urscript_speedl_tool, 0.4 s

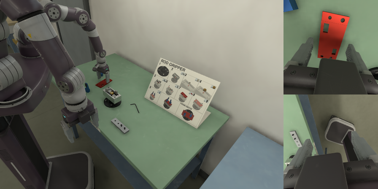R -200 516 433, 0 100 0, -69 0 -72, 94. L -274 764 1155, 0 100 0, 82 0 -57, 80. Base. Camera 1602, 2 62 79, 100 -3 0

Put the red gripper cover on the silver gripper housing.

speedl(in_tool([0.000, 0.000, 0.000, 0.00, 0.00, 0.00]), a=5) # right
rq_move(0) # right
speedl(in_tool([0.000, 0.001, 0.007, 0.00, 0.00, 0.00]), a=5) # left
rq_move(38) # left
set_base([0.000, 0.000, 0.000])
